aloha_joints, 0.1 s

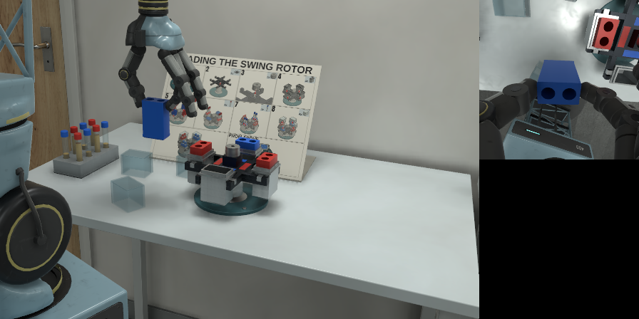R joints -11 -1 13 116 0 64 91, 490 193 227, 1 0 -100, 40 -92 0, 46, tips 0 -36 176, 30 95 176, 0 33 178, -30 95 176. Torso joints 321. Base. Camera -213 -663 514, 70 61 -36, 67 -74 3
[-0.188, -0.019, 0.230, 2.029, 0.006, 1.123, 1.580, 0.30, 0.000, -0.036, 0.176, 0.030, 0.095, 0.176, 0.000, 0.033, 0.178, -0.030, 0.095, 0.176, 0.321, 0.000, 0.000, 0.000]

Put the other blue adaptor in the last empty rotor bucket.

[-0.140, -0.034, 0.181, 2.034, 0.013, 1.142, 1.515, 0.21, 0.000, -0.028, 0.174, 0.030, 0.095, 0.176, 0.000, 0.021, 0.175, -0.030, 0.095, 0.176, 0.321, 0.000, 0.000, 0.000]
